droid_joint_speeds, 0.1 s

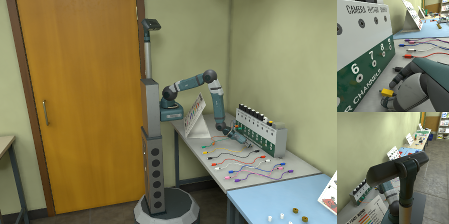R joints 42 59 113 -50 64, 523 -372 16, 75 4 -66, 3 -100 -2, 12, tips 15 28 125, 15 67 125, 7 44 74. Torso joints 716. Base. Camera -444 -1901 812, 24 93 -30, 97 -26 -3

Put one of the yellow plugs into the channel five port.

[0.00, 0.06, -0.04, -0.01, 0.00, 0.91, 0.000, 0.000, 0.000, 0.001, -0.020, 0.001, 0.000, 0.000, 0.000, 0.000, 0.000, 0.000, 0.00]
